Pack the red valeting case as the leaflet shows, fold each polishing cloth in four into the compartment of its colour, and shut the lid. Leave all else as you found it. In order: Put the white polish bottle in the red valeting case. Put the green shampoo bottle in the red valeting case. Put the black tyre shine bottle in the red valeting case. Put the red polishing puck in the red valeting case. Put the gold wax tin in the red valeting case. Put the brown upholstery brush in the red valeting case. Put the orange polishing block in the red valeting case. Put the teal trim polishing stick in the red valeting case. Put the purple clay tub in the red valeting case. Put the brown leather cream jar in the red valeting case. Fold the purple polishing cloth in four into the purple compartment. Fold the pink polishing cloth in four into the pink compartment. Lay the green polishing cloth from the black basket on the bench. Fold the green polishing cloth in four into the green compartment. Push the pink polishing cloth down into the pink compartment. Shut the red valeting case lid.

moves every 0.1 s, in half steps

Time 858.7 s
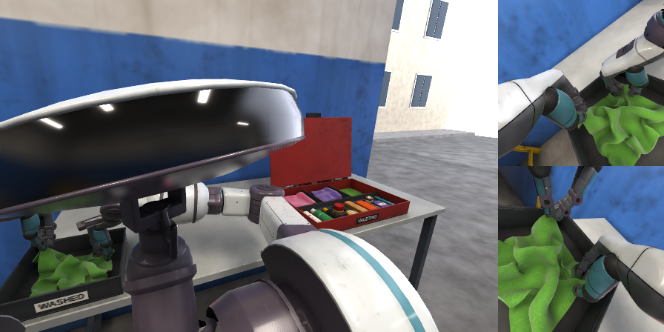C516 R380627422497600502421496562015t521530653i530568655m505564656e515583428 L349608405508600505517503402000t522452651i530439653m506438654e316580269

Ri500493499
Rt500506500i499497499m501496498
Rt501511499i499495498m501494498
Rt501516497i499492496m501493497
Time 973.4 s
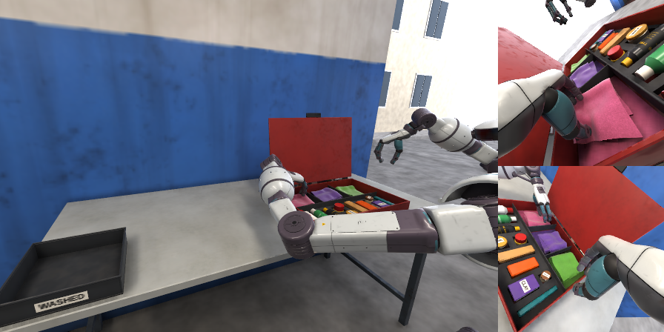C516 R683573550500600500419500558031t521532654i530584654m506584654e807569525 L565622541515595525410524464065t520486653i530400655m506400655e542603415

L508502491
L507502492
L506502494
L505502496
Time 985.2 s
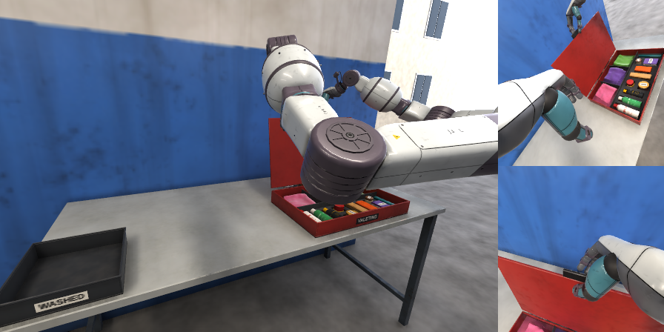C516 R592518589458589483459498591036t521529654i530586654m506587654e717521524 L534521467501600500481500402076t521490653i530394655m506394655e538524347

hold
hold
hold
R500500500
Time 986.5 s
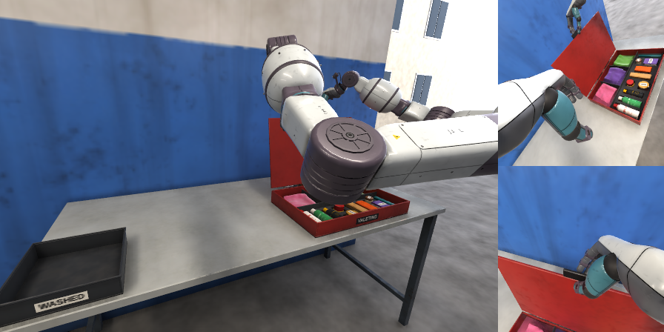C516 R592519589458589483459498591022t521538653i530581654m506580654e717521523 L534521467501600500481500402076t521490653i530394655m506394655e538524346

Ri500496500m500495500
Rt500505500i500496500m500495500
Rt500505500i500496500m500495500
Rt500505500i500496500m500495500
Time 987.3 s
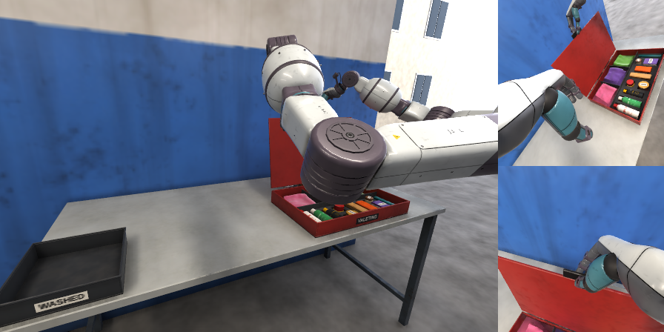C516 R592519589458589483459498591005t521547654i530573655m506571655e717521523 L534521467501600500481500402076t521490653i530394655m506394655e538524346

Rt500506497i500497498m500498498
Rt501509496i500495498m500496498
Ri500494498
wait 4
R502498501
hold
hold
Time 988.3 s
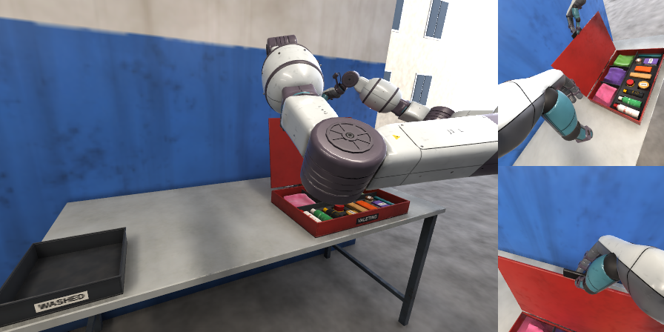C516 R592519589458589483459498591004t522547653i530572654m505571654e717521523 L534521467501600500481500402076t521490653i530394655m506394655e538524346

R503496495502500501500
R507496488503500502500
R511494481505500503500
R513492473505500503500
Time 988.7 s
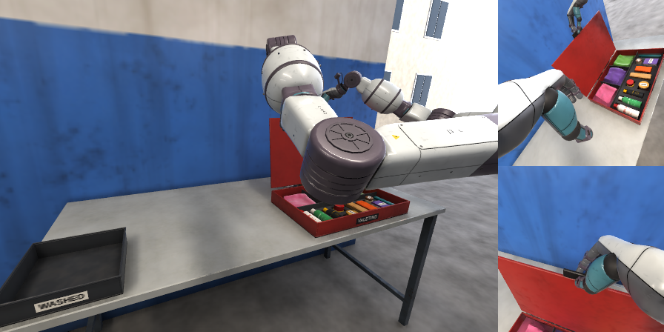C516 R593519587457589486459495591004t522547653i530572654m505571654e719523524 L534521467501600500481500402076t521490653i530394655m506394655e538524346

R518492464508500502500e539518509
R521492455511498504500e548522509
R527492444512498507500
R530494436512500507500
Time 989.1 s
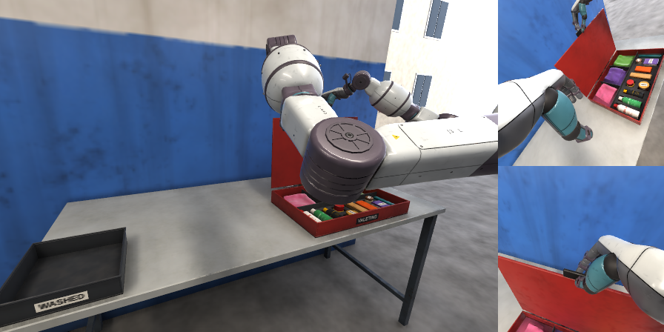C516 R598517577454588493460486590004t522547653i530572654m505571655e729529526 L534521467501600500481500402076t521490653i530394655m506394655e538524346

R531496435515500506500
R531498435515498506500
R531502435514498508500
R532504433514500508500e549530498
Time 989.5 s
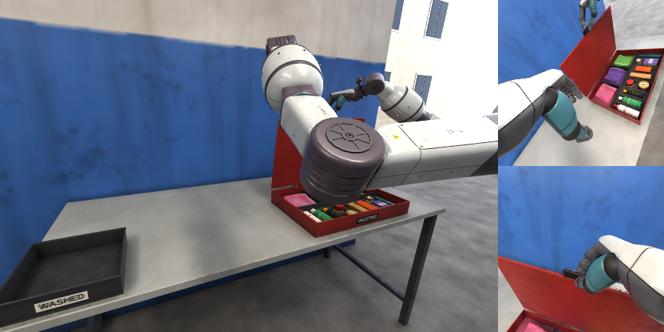C516 R604518564449586503461473588004t522547653i530572654m505571655e740537525 L534521467501600500481500402076t521490653i530394655m506394655e538524346

R532508433513500505500
R531508435513498505500
R531510437515498506500
R531512437515498506500
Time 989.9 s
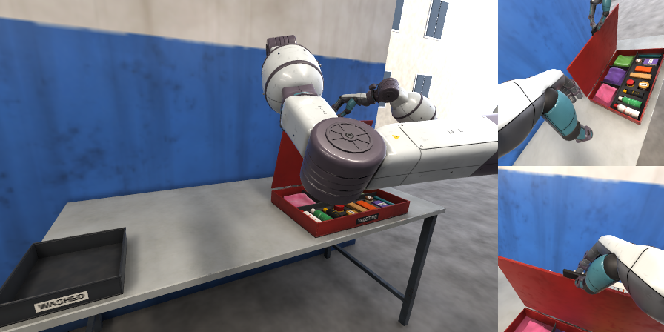C516 R610520551445582513462461584004t522547653i530572654m505571655e749544524 L534521467501600500481500402076t521490653i530394655m506394655e538524346

R531516437515500506500e540532491
R531518437515500506500e538530490
R530522436515500506500e537534487
R529524438515498506500e534536485
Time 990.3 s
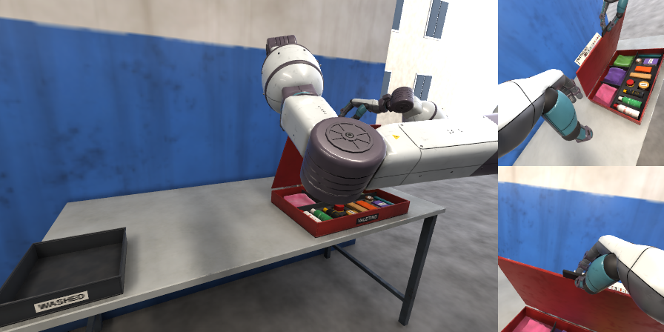C516 R615525538441577522465450579004t522547653i530572654m505571655e757552522 L534521467501600500481500402076t521490653i530394655m506394655e538524346

R529526441515498506500e532538484
R527530442515500506500e532540481
R527534442514500508500e531542478
R526536443515500506500t500508498m501495498e530544476
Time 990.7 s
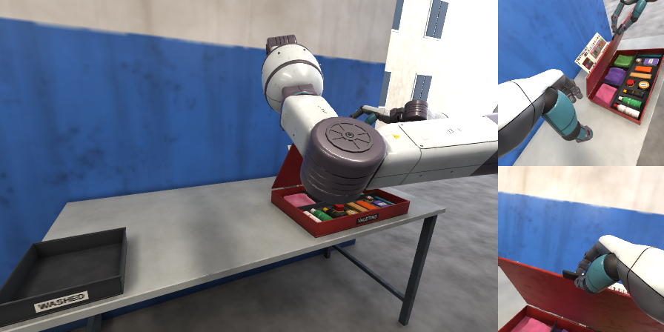C516 R621532526437571531468440573004t522547653i530572654m505571655e764560518 L534521467501600500481500402076t521490653i530394655m506394655e538524346

R526540443515500506500e529548473
R525542448515500506500e530546471
R524546449515500506500e532548468
R524546449515500506500e532550465
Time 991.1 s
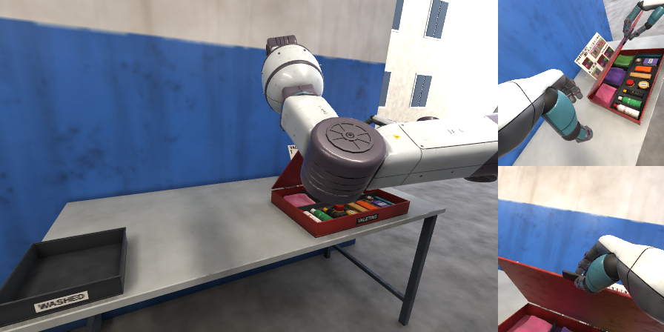C516 R626540515433564539471430565004t522547653i530571654m506570655e770571511 L534521467501600500481500402076t521490653i530394655m506394655e538524346

R522548453515500506500e533550463
R521550455515498506500e535550460
R521552455515500506500e537548456
R520556456515500506500e536548454
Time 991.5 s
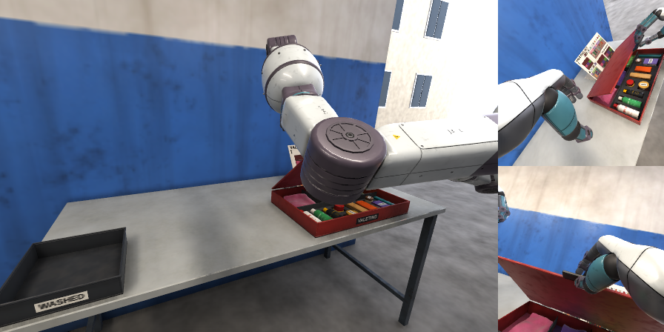C516 R630551506430556545474422557004t522546653i530571654m506570655e777581503 L534521467501600500481500402076t521490653i530394655m506394655e538524346

R520556461514500508500e539546453
R519558463514500508500i500497499m500496498e540544451
R518558464517500507500e539540448
R517560466517500507500e539538448
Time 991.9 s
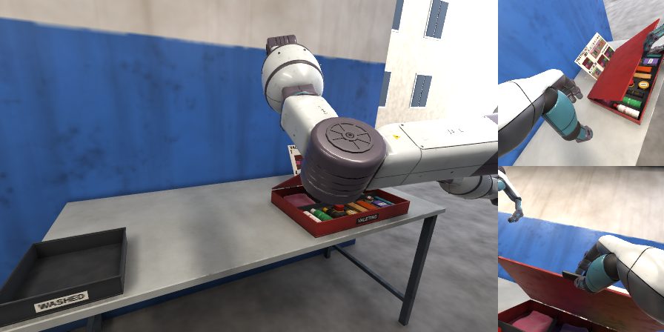C516 R634562498428546551478415547004t522546654i530571654m506570655e785591492 L534521467501600500481500402076t521490653i530394655m506394655e538524346

R515562470515500506500e535536451
R514562471515500506500e532530452
R512564475514500508500e530526455
R511566476514500508500e527522458
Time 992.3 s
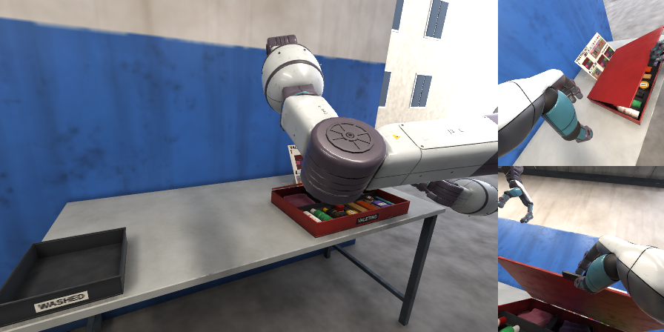C516 R636575491425537555483409537004t522546654i530571654m506570655e792597482 L534521467501600500481500402076t521490653i530394655m506394655e538524346

R510568478517500507500e524520463
R509566480517500507500e518516469
R509566484515500506500e512514475
R506560490512500507500e506510481
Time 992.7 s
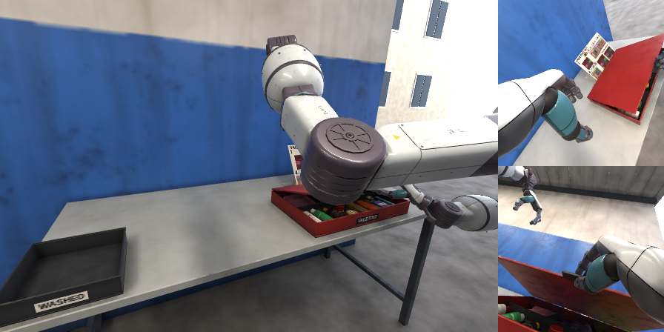C516 R638589487424526559487404526004t522546654i530571654m506570654e796601475 L534521467501600500481500402076t521490653i530394655m506394655e538524347

R505554491510500506500e503508486
R505546496509500505500
R504542498507500504500
R501534498507500504500
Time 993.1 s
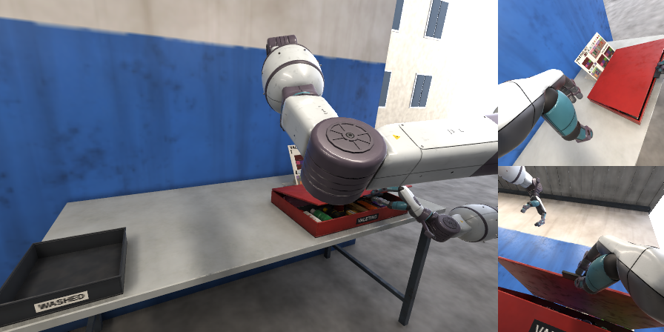C516 R639598485423519560491402519004t522546654i530570654m506570654e796603472 L534521467501600500481500402076t521490653i530394655m506394655e538524346

R502528501506500501500t500510497i500499500
R502522501504502500500
R501512503502502501500
hold
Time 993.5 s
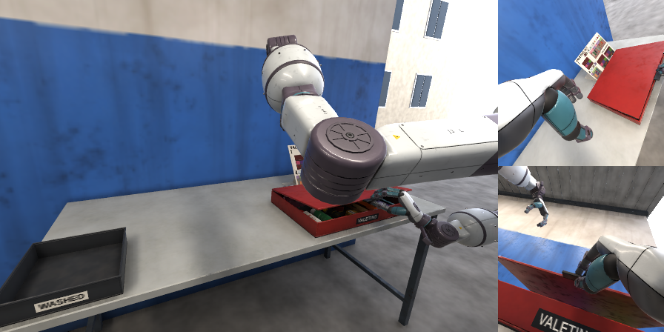C516 R640602484423517561492402516004t522546654i530571654m506570654e795604471 L534521467501600500481500402076t521490653i530394655m506394655e538524346

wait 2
R500500504
R500504504502500501500
R501506503
R501508503
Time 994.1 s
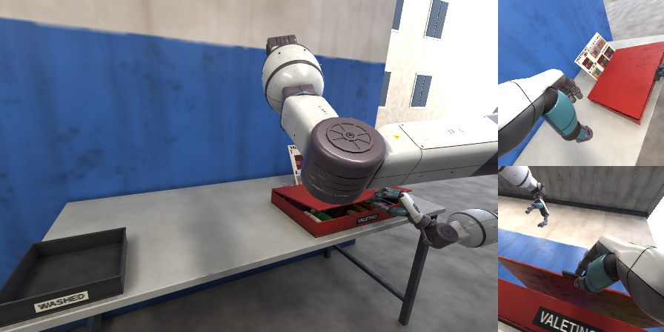C516 R640603484422516561492402515004t522546654i530571654m506570654e795604471 L534521467501600500481500402076t521490653i530394655m506394655e538524346

R501510503501500503500
R501512503503500502500
R501512503
R501512503502502501500
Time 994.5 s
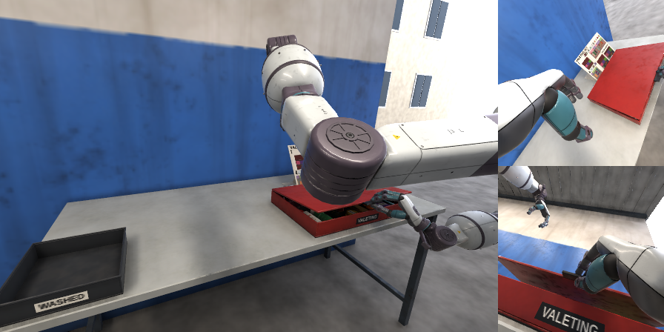C516 R640605484422514561493401514004t522546654i530571654m506571654e795604471 L534521467501600500481500402076t521490653i530394655m506394655e538524346

R501512503
R501512503502500501500
R500510504503500502500
R500510504
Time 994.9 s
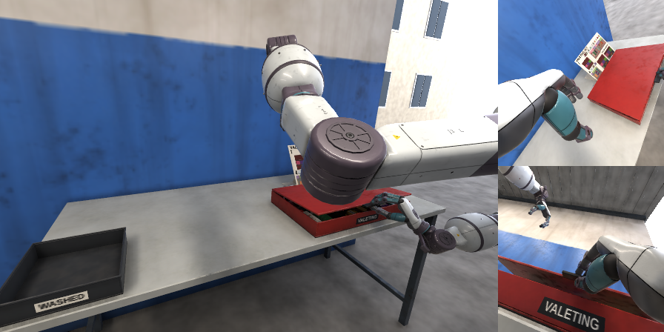C516 R640608484422512562494401512004t522546654i530571654m506570654e794605470 L534521467501600500481500402076t521490653i530394655m506394655e538524346

R501512503502500501500
R501512503502500501500
R500512504
R500510504502502504500
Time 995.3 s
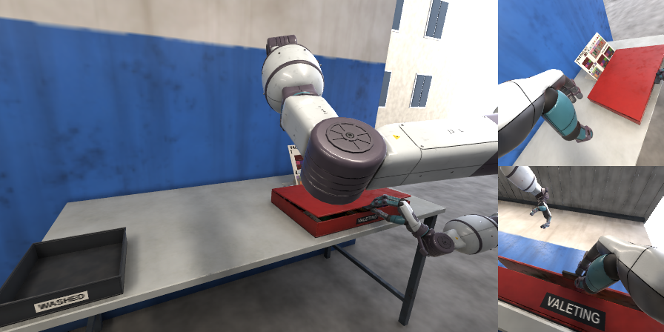C516 R640610484422511562495401510004t522546654i530571654m506571654e793605470 L534521467501600500481500402076t521490653i530394655m506394655e538524346

R500510504e490500506
R500510504502500501500e493500508
R500510504502500501500e495500504
R500512504502500501500
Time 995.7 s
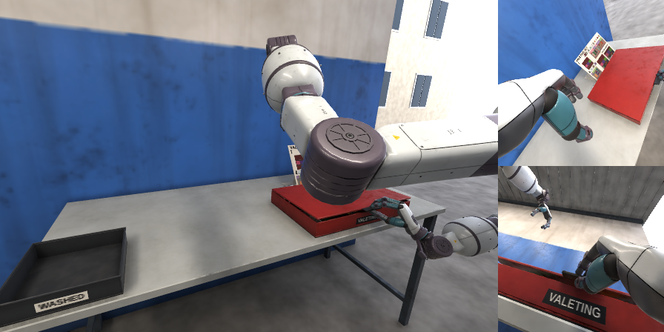C516 R640613484422508562496400508004t522546654i530571654m506571654e792606470 L534521467501600500481500402076t521490653i530394655m506394655e538524347

R500508504
R501508503502502501500
R500506504
R500506504502500501500
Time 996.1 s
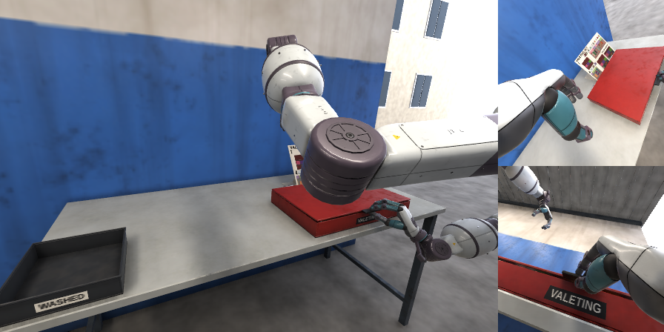C516 R640615484422507562497400506004t522546654i530571654m506571654e791606470 L534521467501600500481500402076t521490653i530394655m506394655e538524347

R500506504
R500506504
R500504504
R500504504502500501500
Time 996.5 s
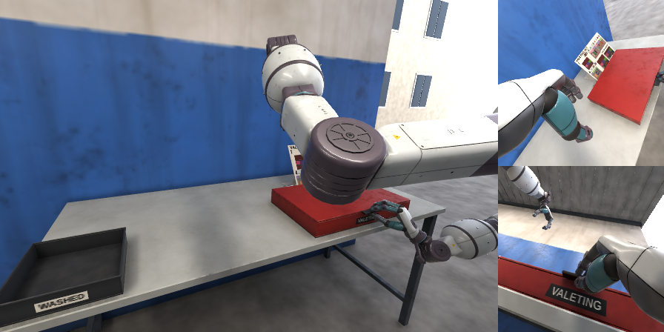C516 R640616484422506562497400505004t522547653i530571654m506571655e791606470 L534521467501600500481500402076t521490653i530394655m506394655e538524346

R500504504
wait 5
Rt500505499i500499500m500497499
R500500504t501500500i500499500m500499500
R501498503t500499500i500501500m500501500
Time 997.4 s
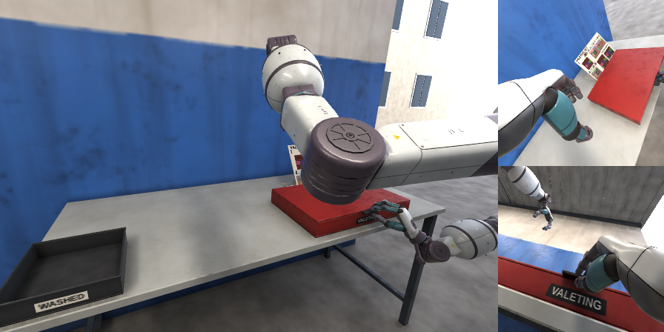C516 R640616484422505562497400504005t522546654i530572655m506572655e791606470 L534521467501600500481500402076t521490653i530394655m506394655e538524347

R501496503
R505496499t499499500i500502500m500501500
R511496493i500502500m500502500
R518496485t500496499i500505500m500505500
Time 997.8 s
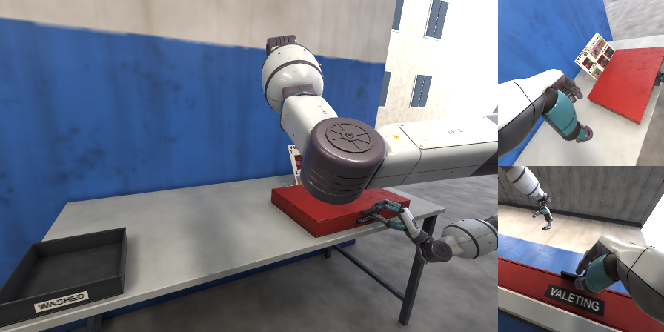C516 R642615483422505562497400505010t522544654i530574654m506574655e792606470 L534521467501600500481500402076t521490653i530394655m506394655e538524347

R525494480t500490499i500509500m500508500
R529492477t500485498i500511500m500510499
R532490477t500486500i500512501m500511500
R539484476t500489500i500512500m500511500
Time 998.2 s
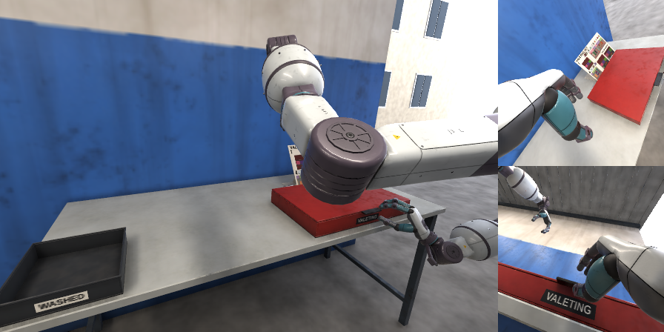C516 R648613478422505562497400505037t522529653i530587655m506586654e797605468 L534521467501600500481500402076t521490653i530394655m506394655e538524346

R546480480t500491500i500512500m500511500
R549474496497498498500t500490500i500512500m500511500
R547468511490494497500
R546464520489492496500i500503500
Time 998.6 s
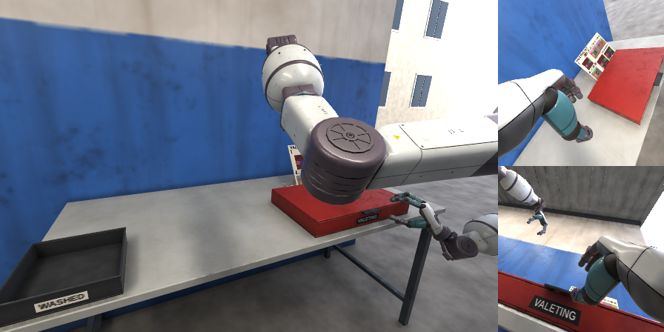C516 R658607478420510560495401509059t521519653i530600655m506597655e808599468 L534521467501600500481500402076t521490653i530394655m506394655e538524346

R545464521490490494500i500499500
R546462524490492494500e558438524
R544460523490492494500
R541464521491492495500
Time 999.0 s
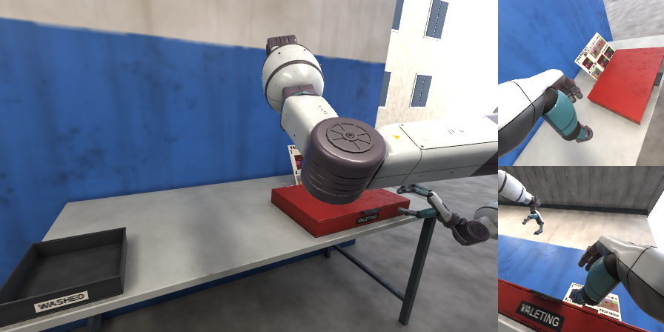C516 R667600482418518553489402517060t522518653i530598655m506598655e821586473 L534521467501600500481500402076t521490653i530394655m506394655e538524346

R537466519490494497500
R531470518492494498500
R526476515495496497500
R519482511497498498500
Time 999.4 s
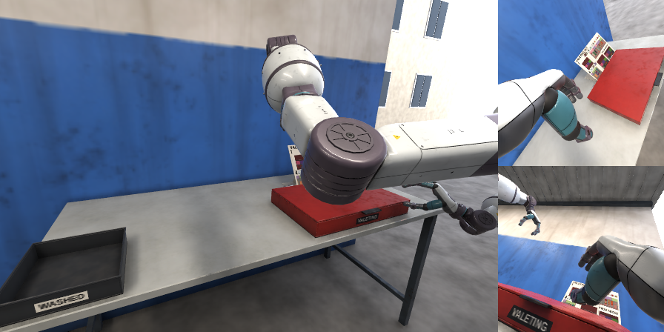C516 R674594485416523549486403522060t522518653i530598655m506598655e830575475 L534521467501600500481500402076t521490653i530394655m506394655e538524346

R512488507498498499500
R507494504
hold
hold
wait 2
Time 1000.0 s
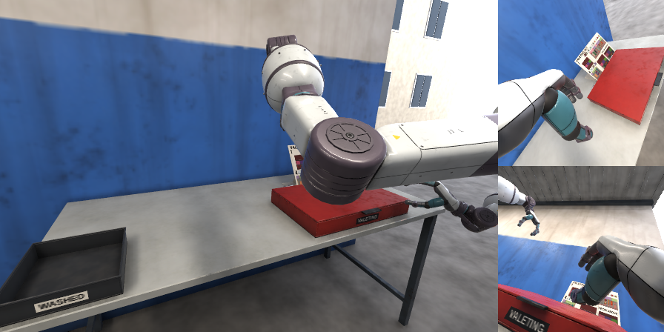C516 R675593486416523549486403522060t522518653i530598655m506598655e832572475 L534521467501600500481500402076t521490653i530394655m506394655e538524347

hold
R499502502
hold
hold
hold
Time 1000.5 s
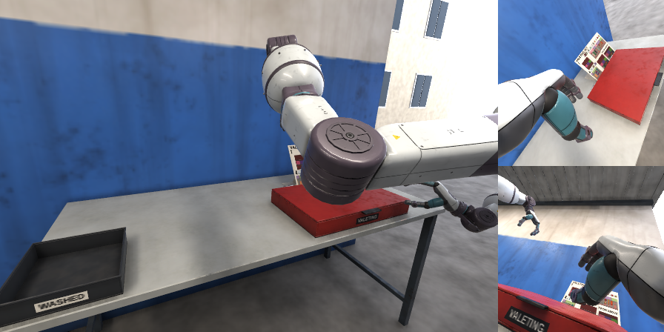C516 R675593486416523549486403522060t522518653i530598655m506598655e832572475 L534521467501600500481500402076t521490653i530394655m506394655e538524347

hold
hold
hold
hold
